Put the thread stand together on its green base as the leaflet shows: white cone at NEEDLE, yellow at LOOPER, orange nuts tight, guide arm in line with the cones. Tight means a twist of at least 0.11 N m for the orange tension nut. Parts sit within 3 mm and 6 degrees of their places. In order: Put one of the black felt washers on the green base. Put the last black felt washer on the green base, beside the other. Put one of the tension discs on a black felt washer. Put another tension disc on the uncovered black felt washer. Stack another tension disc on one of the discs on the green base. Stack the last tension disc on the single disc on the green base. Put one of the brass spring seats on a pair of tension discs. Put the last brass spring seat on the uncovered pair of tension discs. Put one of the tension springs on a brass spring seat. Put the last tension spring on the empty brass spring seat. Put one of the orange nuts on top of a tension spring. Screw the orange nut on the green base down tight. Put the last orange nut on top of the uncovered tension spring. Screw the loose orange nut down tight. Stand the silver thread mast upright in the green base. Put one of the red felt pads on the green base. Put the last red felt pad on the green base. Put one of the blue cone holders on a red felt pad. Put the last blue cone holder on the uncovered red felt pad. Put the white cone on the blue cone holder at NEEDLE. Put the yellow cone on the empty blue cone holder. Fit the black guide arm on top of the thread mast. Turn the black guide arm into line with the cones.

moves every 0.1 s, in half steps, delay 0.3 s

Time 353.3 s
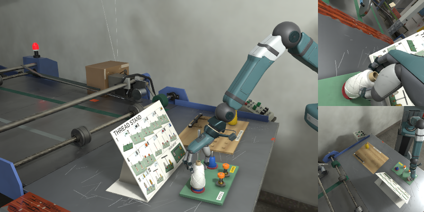C519 R533665537500600500403500475036t515518624i524570626m506569625e614545562

Rt500496500i500505500m500505500
Rt500491500i500512500m500513500
Rt501492500i500510500
Rt501497500i500506500m500508500
hold
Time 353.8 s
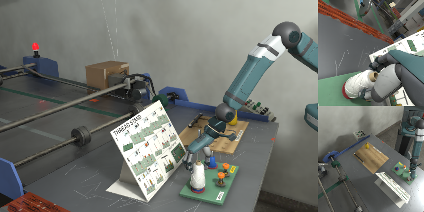C519 R533665537501600500403501475044t514515624i524574626m506573625e614545562

R501478502t500502500
R501446504
R507426527500506500500t500501500
R513424559500510500500
R514442585500516500500
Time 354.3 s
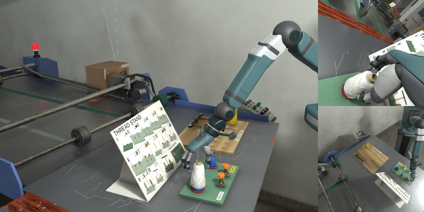C519 R533663537500600500403500475057t515510624i524582626m506583625e615544562

R508462603500520500500
R505480614500522500500
R502490619500522500500
R500498620502522499500
R498502620502522499500
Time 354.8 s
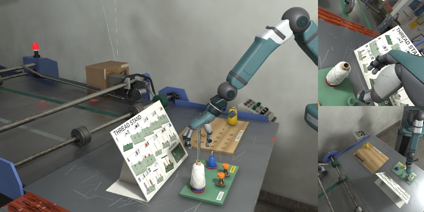C519 R535648556500600500401500487057t515511624i524582626m506583625e624533570

R499504622500524500500
R501504622500524500500
R505504621500522500500
R507506620502522499500
R511506621502522499500
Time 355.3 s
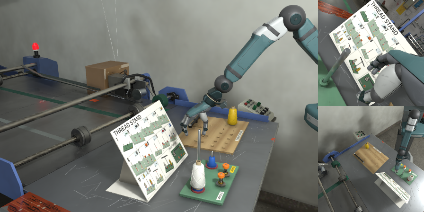C519 R535648586500600499400500508057t515511624i524582626m506583625e625531581

R515506620500522500500
R523504618500522500500
R529504619500522500500
R537506617500522500500
R544506613500522500500
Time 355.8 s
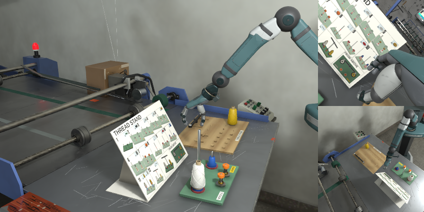C519 R537649615500600500404500528057t515511624i524582626m506583625e625533593

R553506608500522500500
R560506604502522499500
R566504603502522499500
R569504600502522499500
R574504594500524500500
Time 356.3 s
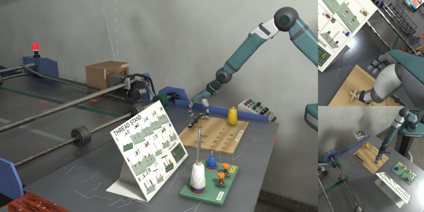C519 R548650644500600499412501547057t515511624i524582626m506583625e628534604

R580506591500524500500
R583506588502522499500
R585504587502522499500
R584504585500524500500
R586504585500524500500
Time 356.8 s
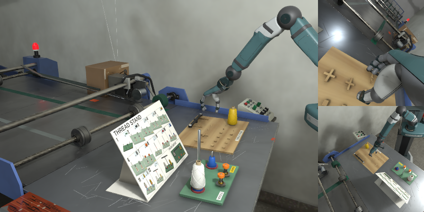C519 R566652668500600499423500564057t515511624i524582626m506583625e635534614

R586506585502522499500
R586506585502522499500
R582504586500522500500
R577504587500522500500
R564504578500518500500
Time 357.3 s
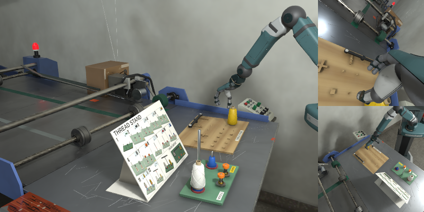C519 R587653689500600500438500579057t515511624i524582626m506583625e643534622

R550504565502512499500
R532500543502508499500
R515500519
hold
hold
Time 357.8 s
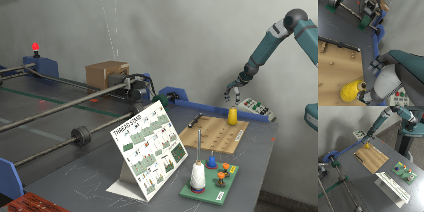C519 R602654708500600500451500587057t515511624i524582626m506583625e649537631

R502522499
R504544499
R504560499
R500562500
R499554498
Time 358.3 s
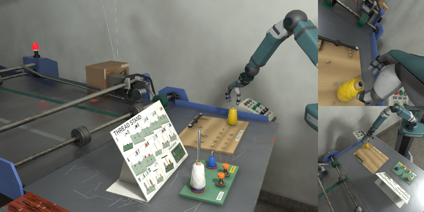C519 R604657709500600500452500588057t515511624i524582626m506583625e650539633

R499540498
R500522500500500500500
hold
hold
hold
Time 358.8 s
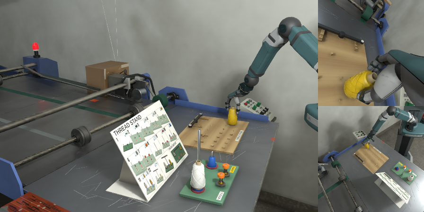C519 R604670709500600500452500588057t515511624i524582626m506583625e647547639

Rt500505500i500495500m500495500
hold
Rt500505500i500495500
Rt500504500i500495500m501496500
Rt500504500i500494500m501496500
Rt500504500i500494500m500496500
Rt500504500i500494500m500496500
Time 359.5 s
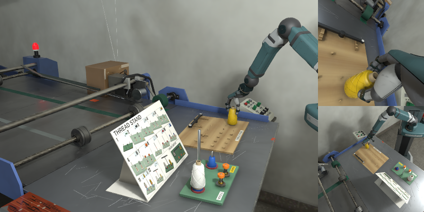C519 R604670709500600500452500588048t515515624i524578626m506578625e646547639

Rt500499500i500499500m500496500
Rm500496501
Rm500496500
Rt500502500i500497500m499500500
Rt500508499i499495499m500499499
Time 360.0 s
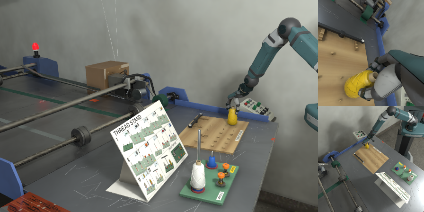C519 R604670709500600500452500588040t515517624i524572626m507572625e646547639

Rt501511499i499494499m500498499
Rt501509499i499495499
Rt501509499m500497499
Rt501510499i500494499m500496499
Rt501511498
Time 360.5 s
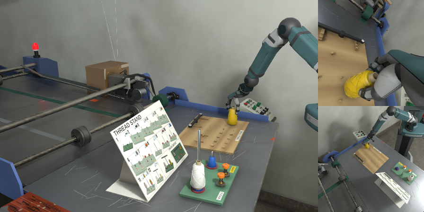C519 R604670709500600500452500588037t515519624i524571626m506571625e646547639

Rt501512498i499492498m500494498
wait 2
R498478492
R493456481500496500500
R482450453500492500500t501513498m500495499
R470460423500488500500t501514498
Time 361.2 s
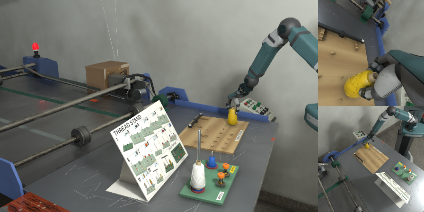C519 R604670709500600500452500588036t515519624i524570625m506570625e646547639

R461472407500484500500t501515497i499491498m500494498
R458480402500482500500t502517497m500493498
R457482400498482501500
R457482398498480499500
R456484396498480499500i499490498
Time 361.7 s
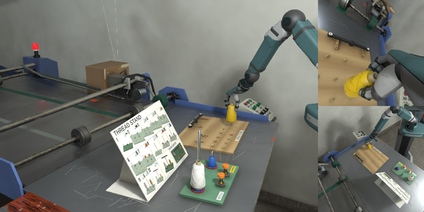C519 R599661695500600501445499584036t515519624i524570625m507570625e646537629

R456484396500478500500
R456484396500478500500
R454482396498478501500
R454482396498478501500
R454484396498476501500
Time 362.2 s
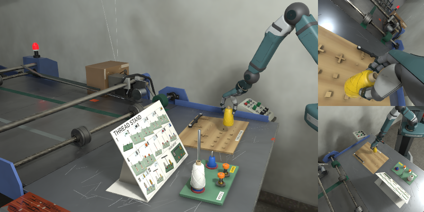C519 R589656670500600501431500573036t515519624i524570626m507570625e644530616

R456484394500474500500
R456484394500474500500
R454482394498474501500
R454484394498474499500
R454484394498474501500
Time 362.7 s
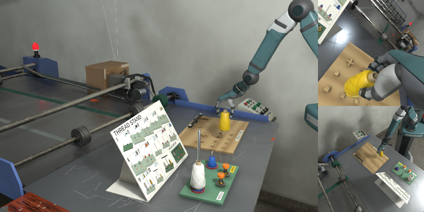C519 R578652644500600501417500556036t515519624i525570626m507570625e643525604

R455482392498474501500
R455482392498474501500
R455482392498474501500
R455484392498474501500
R458484393500474500500
